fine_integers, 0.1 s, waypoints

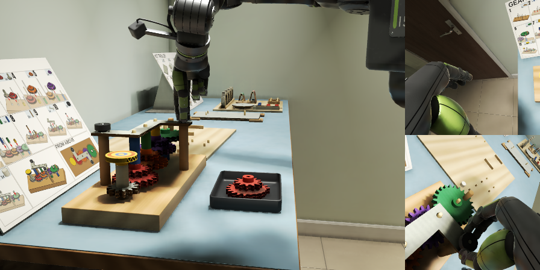R 389 -340 972, 0 0 -100, -26 -96 0, 22, tips 16 29 124, 24 65 125, 6 65 125, -10 43 56, -22 42 51. L 424 -46 1272, 0 0 -100, -100 0 0, 96, tips 15 12 123, 21 -106 124, 4 -106 125, -13 -107 122, -28 -104 102. Base. Camera 665 492 1108, -35 -91 -20, -93 36 0
38888,-33956,97225,-31105,4175,14,2162,1597,2862,12436,2375,6529,12486,626,6519,12462,-1029,4260,5595,-2208,4209,5065,42385,-4551,127207,-22213,22210,45,9600,1502,1198,12308,2112,-10564,12424,397,-10618,12530,-1256,-10691,12154,-2815,-10436,10223,0,0,0

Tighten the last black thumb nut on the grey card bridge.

38989,-33976,97192,-31217,3613,51,723,1648,3112,12336,2326,6433,12436,626,6471,12414,-1065,4210,5578,-2154,4165,5094,42440,-4512,127261,-22217,22212,22,9600,1502,1196,12309,2112,-10564,12424,397,-10618,12530,-1256,-10691,12154,-2815,-10436,10223,-39,24,-1
